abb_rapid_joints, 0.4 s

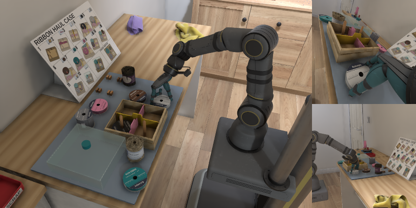R joints 15 4 -5 118 48 57 -77, 420 -3 29, -17 24 -96, 83 56 -1, 50, tips 13 -4 105, 13 81 106, 5 36 56. Torso joints 385. Base. Camera 180 770 749, 24 -70 -67, -95 -32 0
MoveAbsJ [15.4,4.3,-5.5,118.5,48.4,57.5,-76.7], vmax, fine, tool0;
g_MoveTo 50.0;
Set_thumb [12.8,-3.8,105.1];
Set_index [13.2,81.2,106.2];
Set_middle [5.0,36.4,56.2];
Set_torso [385.4];
Set_base [0.0,0.0,0.0];

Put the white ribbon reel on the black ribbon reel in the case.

MoveAbsJ [11.5,1.5,-2.3,106.3,42.5,65.8,-62.2], vmax, fine, tool0;
g_MoveTo 35.0;
Set_thumb [12.9,10.5,107.0];
Set_index [13.7,65.3,108.1];
Set_middle [5.0,37.4,52.9];
Set_base [-0.1,-0.2,0.0];
